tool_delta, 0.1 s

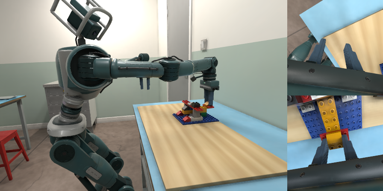R 342 230 846, 1 100 0, -15 0 99, 31. L 2 183 1136, 0 100 0, 85 0 -53, 42. Base. Camera 325, -1 21 98, 100 5 0

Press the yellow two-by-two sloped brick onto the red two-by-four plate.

R500499505500501500469 L501501500500500500501 B500500500
